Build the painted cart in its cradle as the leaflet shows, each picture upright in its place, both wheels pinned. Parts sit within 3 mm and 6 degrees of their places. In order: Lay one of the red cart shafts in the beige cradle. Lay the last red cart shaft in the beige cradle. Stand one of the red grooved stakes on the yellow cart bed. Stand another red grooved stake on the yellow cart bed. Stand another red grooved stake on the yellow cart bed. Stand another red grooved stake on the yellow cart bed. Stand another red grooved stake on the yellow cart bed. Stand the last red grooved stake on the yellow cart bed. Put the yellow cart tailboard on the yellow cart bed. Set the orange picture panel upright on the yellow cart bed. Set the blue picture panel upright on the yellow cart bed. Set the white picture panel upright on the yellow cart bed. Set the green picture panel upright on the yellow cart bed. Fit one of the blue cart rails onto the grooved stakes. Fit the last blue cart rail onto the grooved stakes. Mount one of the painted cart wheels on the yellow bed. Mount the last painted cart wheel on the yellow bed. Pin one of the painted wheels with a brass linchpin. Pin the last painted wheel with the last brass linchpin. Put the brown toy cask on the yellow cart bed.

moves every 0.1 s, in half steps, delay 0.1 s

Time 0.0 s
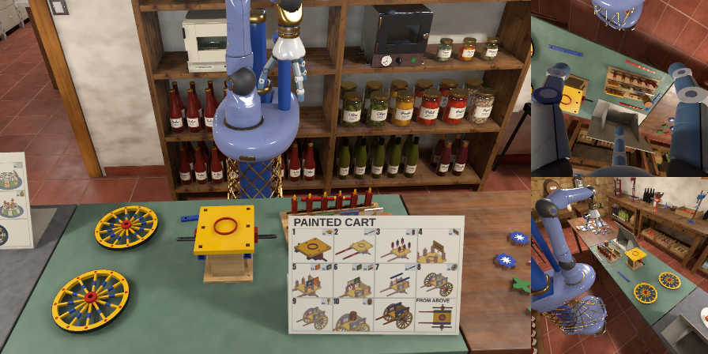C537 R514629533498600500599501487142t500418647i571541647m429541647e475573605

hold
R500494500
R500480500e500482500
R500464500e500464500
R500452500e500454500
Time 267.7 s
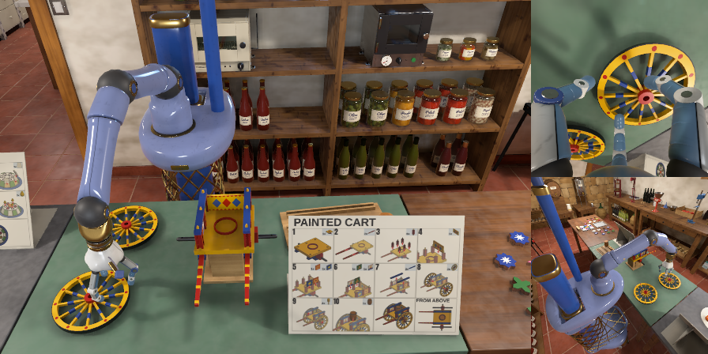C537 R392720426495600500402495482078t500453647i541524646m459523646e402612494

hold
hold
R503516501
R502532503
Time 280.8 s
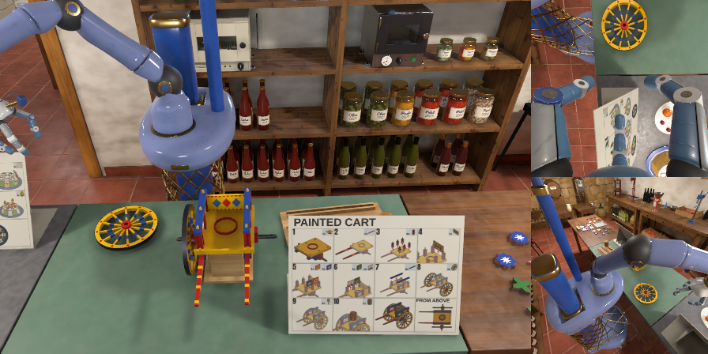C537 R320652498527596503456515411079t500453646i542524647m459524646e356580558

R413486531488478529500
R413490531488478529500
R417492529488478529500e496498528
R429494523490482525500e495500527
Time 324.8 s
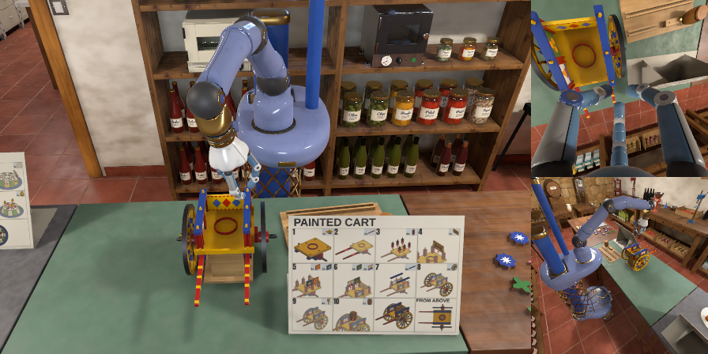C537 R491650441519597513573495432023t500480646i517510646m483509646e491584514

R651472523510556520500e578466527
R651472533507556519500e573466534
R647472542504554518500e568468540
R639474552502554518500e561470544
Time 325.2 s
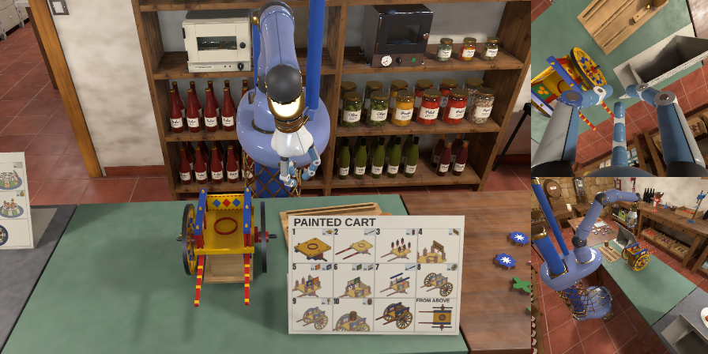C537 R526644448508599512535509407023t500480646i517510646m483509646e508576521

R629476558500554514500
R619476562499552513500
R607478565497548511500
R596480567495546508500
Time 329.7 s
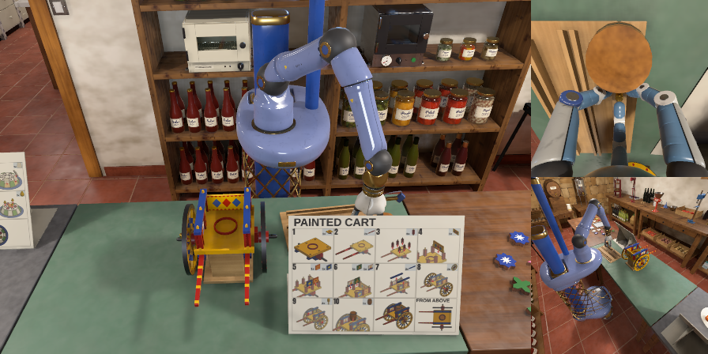C537 R572724479500600502460501408023t500480646i517510646m483510646e545595518

Rt500504500i496498500m503498500
hold
Rt500504500i496498500m504498500
Rt500504500i501500500m504498500
Rt500504501i501500500
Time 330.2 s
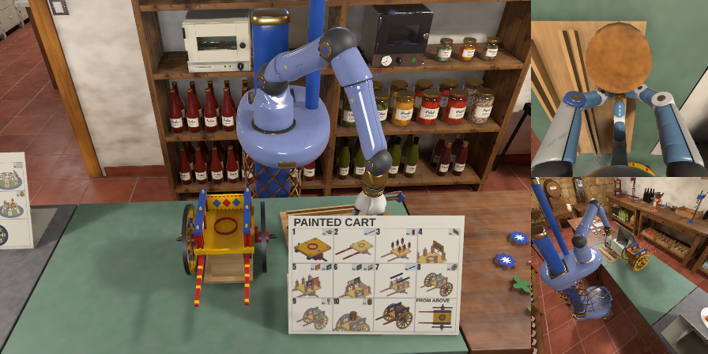C537 R572724479500600502460501408016t500484647i515509647m486508646e545595518

Rt500499500m503498501
Rm503498501
Rt500499499m504498500
R502504499m505497500
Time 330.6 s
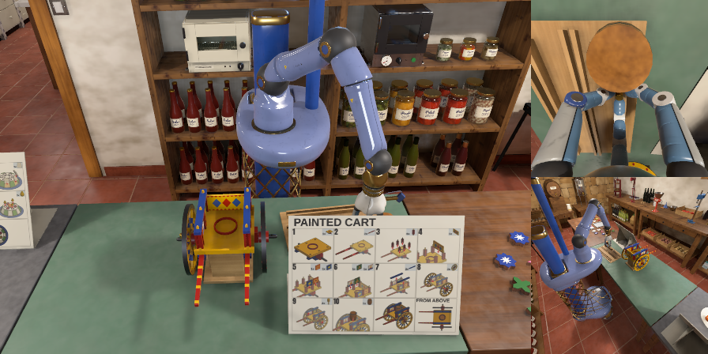C537 R572723479500600502460501408015t500484647i516509647m490506647e545595518

Rm505497500
R500496500t500501499i498499499m502499499
R501482502t500505498i494496497m505497497
R500466500t500508497i490494495m509495494
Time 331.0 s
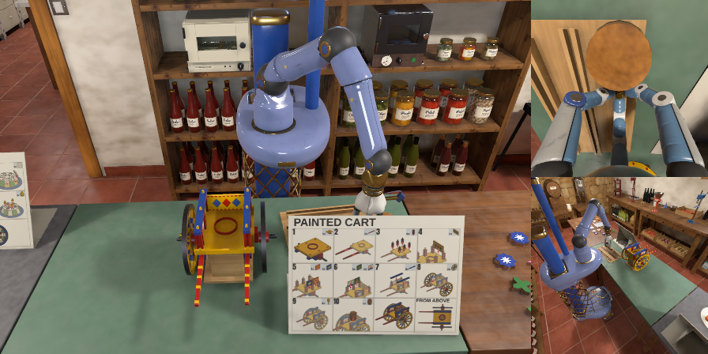C537 R572722479500600502460501408011t500485646i514508646m491505647e544594519

R498456501
R498462501i494497497
Rt500504499i495497498m506497497
Rt500500502i501501503m500500502
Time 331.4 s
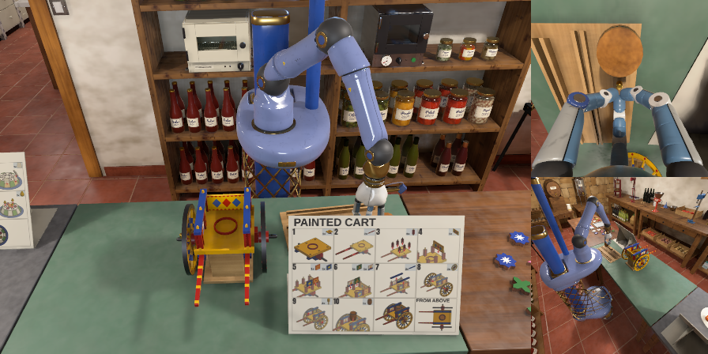C537 R572715479500600501460501408000t500490644i509504643m496502644e543589521

R500500500t500501502
Rt500502501i500500502m501500502
Rt500504501i497499501
R489496497498504501500t500505500i496498500
R472488494498514504500t500506500i495498500
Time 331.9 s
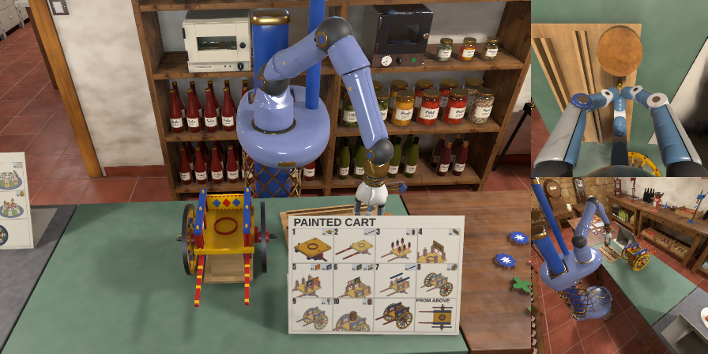C537 R571715479500600502460501408001t500491647i509505647m495504647e542589521

R455482488494522506500t500503499i496498499m502498499e489482509
R443478484494530509500t500506497i494496497m506495496
R436478481493534511500t500509495i490494494m509493494
R432476479493536511500t500512494i487492492m513491491
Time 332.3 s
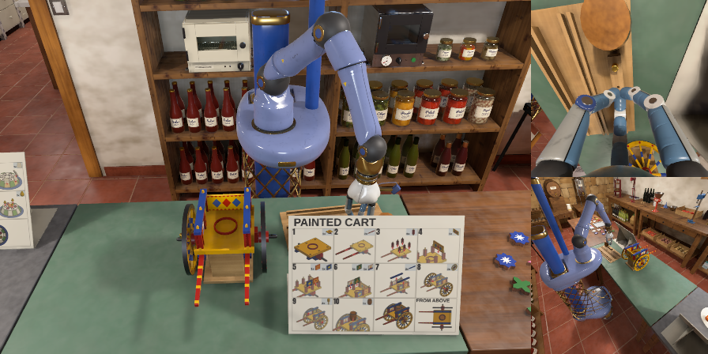C537 R561711476495600498444496417000t500493648i508504648m495504648e541585524

R430476478493536511500i487493492
R428474479493536511500
R430474478491534513500
R431476477491534513500
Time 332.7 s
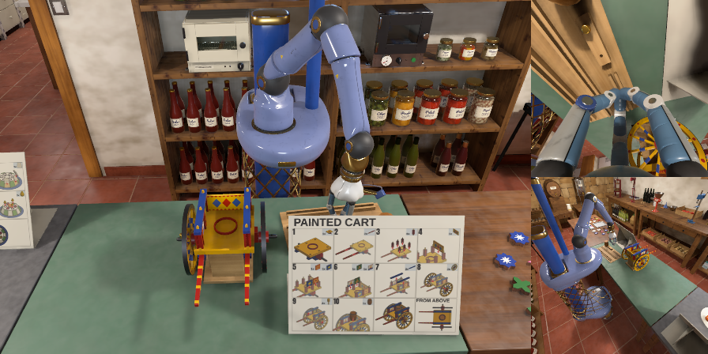C537 R544705472485599495423486437000t500494647i507504647m495504647e539582527

R430476475493536511500
R429474476493536511500
R430472478493536511500
R431472480491536513500
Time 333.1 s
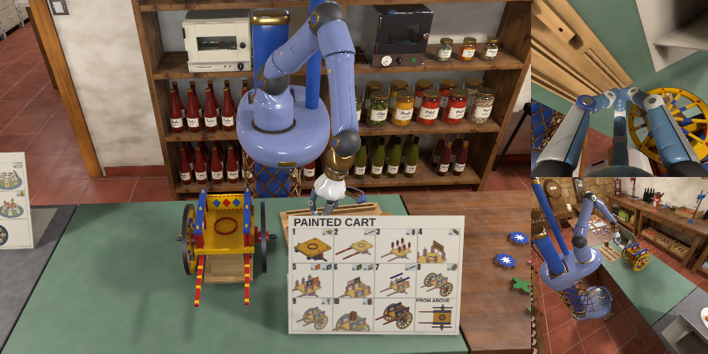C537 R530700468478597495412478457000t500494647i507504647m495504647e539581527

R428476479491534513500
R427478477493534511500
R427484477493534511500
R428492479493532511500
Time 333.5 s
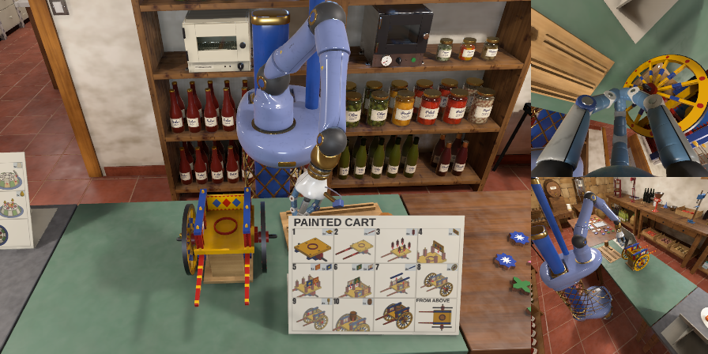C537 R514695464469595497406469483000t500494647i507504647m495504647e538582526

R440510483494526509500
R458532489496514505500
R478536495
R490520499
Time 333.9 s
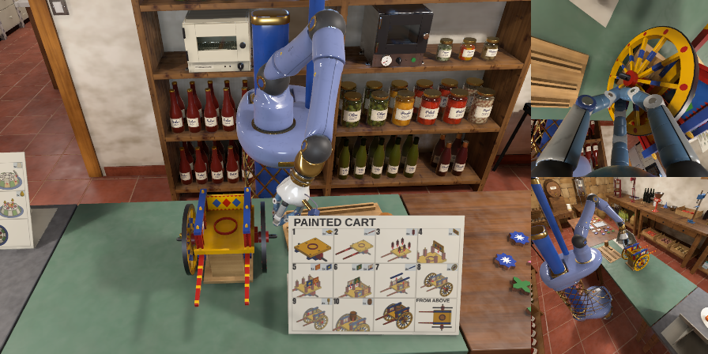C537 R503699461464593500407464498000t500494647i507504647m495504647e538587520

hold
R501500502500500500500
hold
hold
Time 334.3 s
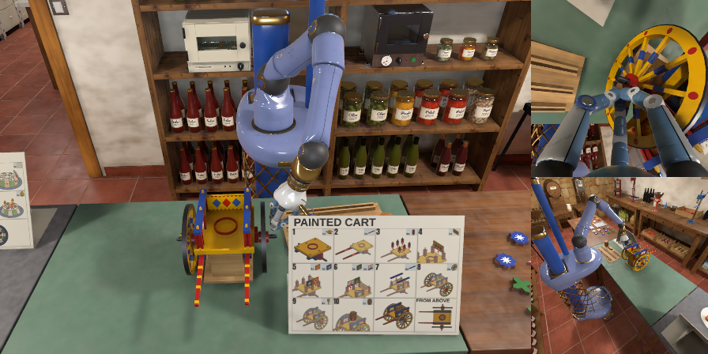C537 R502700461464593500407464498000t500494647i507504647m495504647e538587520

R520502506501492497500t500508495i490494493m510493493
R541504512503482493500t500500497i498499496m501498496
R558506518506472491500t500490499i507504499m491504499
R567506517506468491500t500487500i510506500m488506500
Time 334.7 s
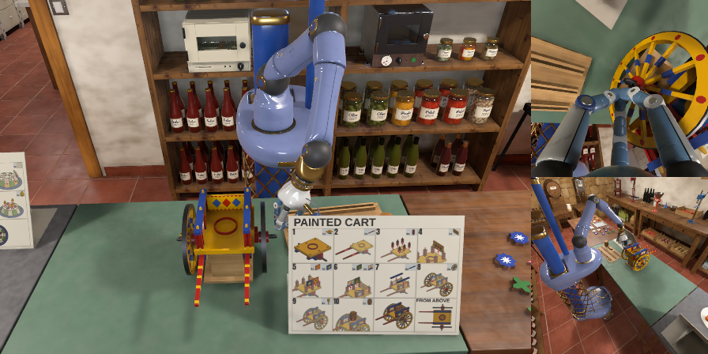C537 R510701463468595497406467486001t500491646i508504645m494504646e539585522

R573506518508466490500
R577508520508466490500
R574508520507466489500
R571510519507464489500
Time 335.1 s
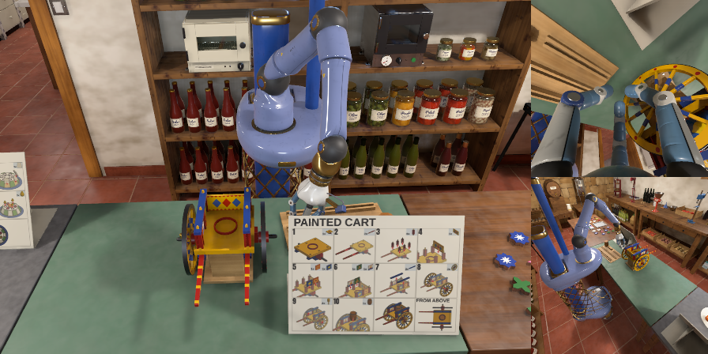C537 R524703466474596495410474465022t500480647i517509646m484510647e540583525

R569510523507464489500
R570512525510466489500
R571512526510466489500
R571512526507466489500
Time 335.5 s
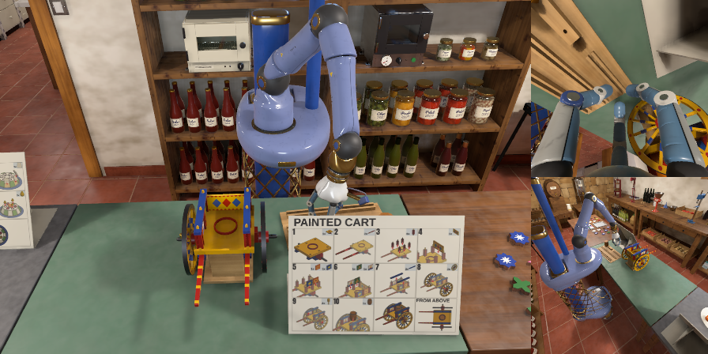C537 R540705470483598495421483441023t500480647i517510646m483510647e540583526

R571510526507466489500
R571508524509464487500
R572508521509464487500
R572508521507466489500
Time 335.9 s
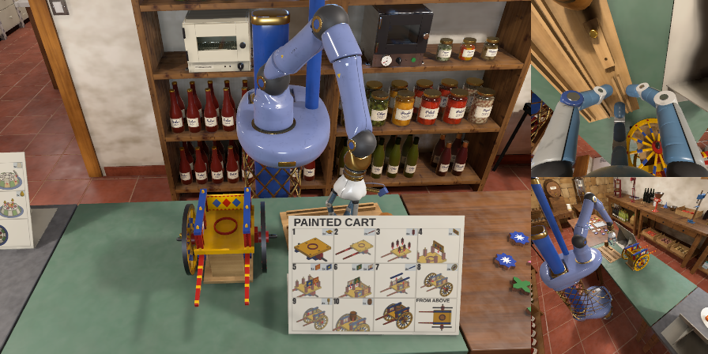C537 R558708476493600497441494420023t500480647i517510646m483510647e540583526

R572510521508468490500
R567514517508468490500
R545532512505478492500
R521544508501490494500
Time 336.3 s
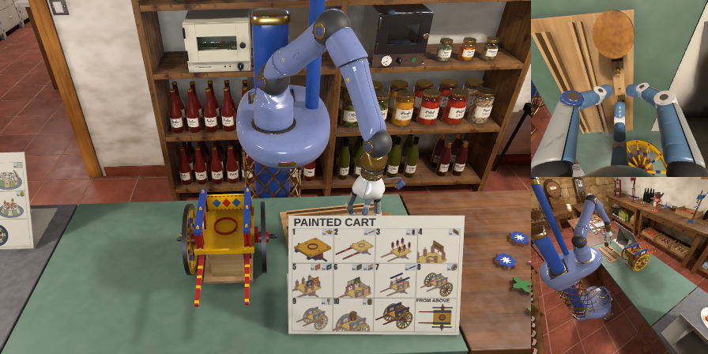C537 R571711479499600501458500409023t500480647i517510646m483510647e542587523

R508532505501496497500
hold
hold
hold
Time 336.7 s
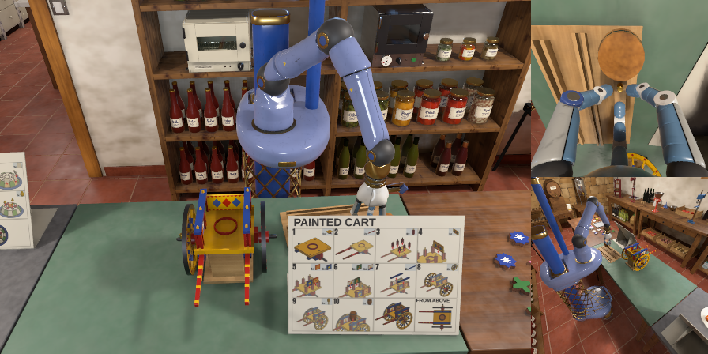C537 R572716479500600501461501408023t500480647i517510646m483510647e543590521

R499514498
R499528498
R499530498
R500524500
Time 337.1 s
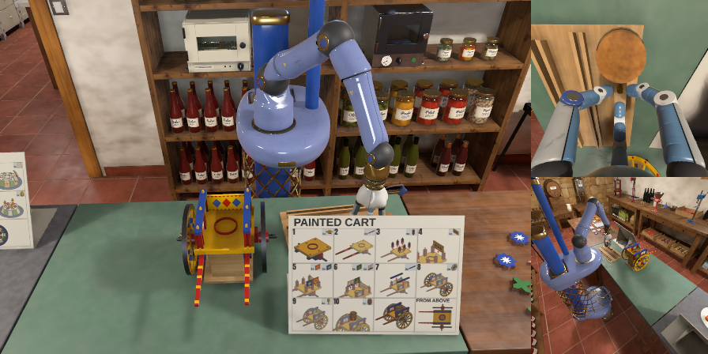C537 R572720479500600502461501408023t500480647i517510646m483510647e544593519

R500518500
R500516500
hold
R500502500
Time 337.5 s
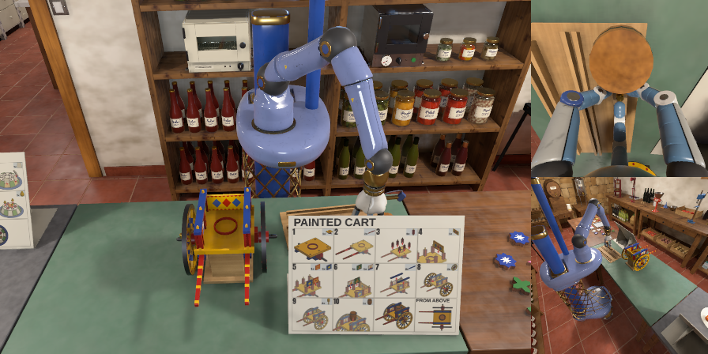C537 R572724479500600501460501408023t500480647i517510646m483510646e545595518

hold
Rm499501500
Rt500504500i498499500m502499500
Rt500506500i496498500m504498500
Ri496498500m503498500
Rt500506500i500500499m504498501
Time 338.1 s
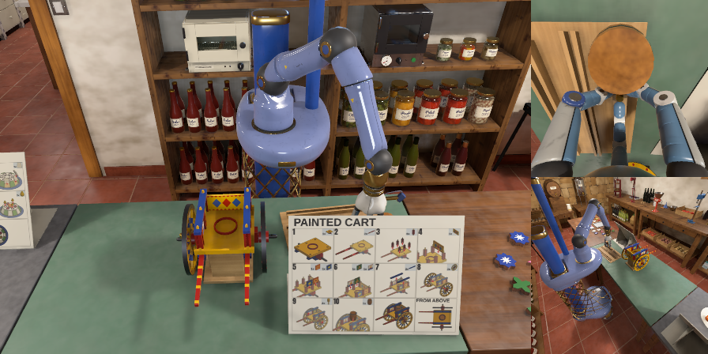C537 R572724479500600501460501408018t500484647i516509647m485509646e545595518

Rt500506500i501500500m504498501
Rt500501499
Rm504497500
Rm505496500
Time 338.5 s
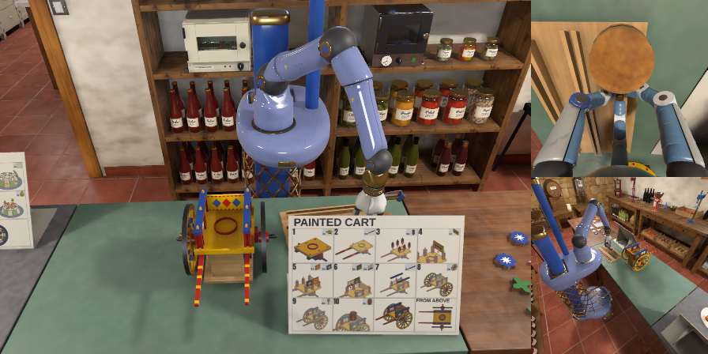C537 R572723479500600501460501408015t500486648i517510647m488507647e545595518

R502504499
Rt500501500i497499499m502499499
R502502499t500505498i493496497m505497496
R503490501t500508497i489494495m509495494
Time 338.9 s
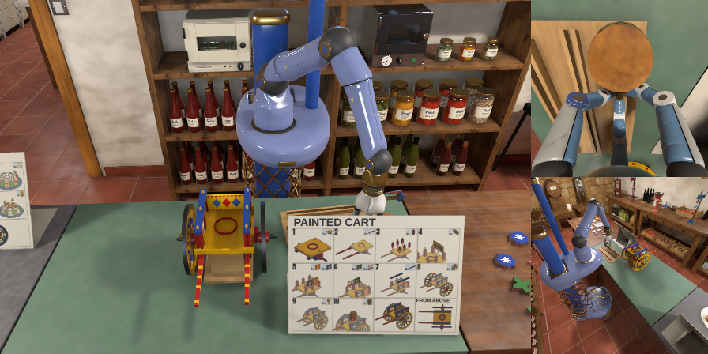C537 R572723479500600501460501408013t500486647i516509647m490505647e545595518

R501472502t500508496i490494494m511494493
R500460500i492495496
R500460500t500504498i496498498m507496496
R500474500
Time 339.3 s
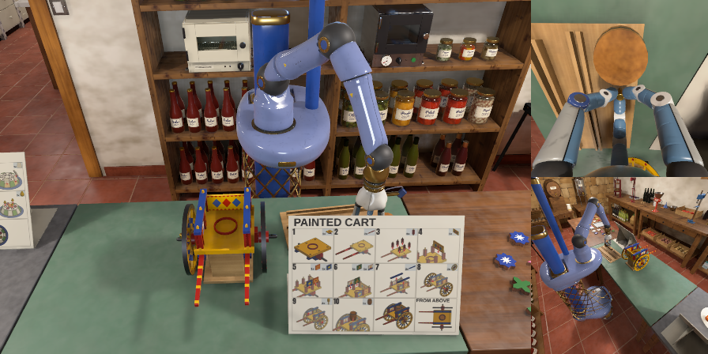C537 R572718479500600501461501408007t500489646i512507645m492505646e543590521

Ri495498498
hold
Rt500505498i494497497
R497498499500502500500m507495496
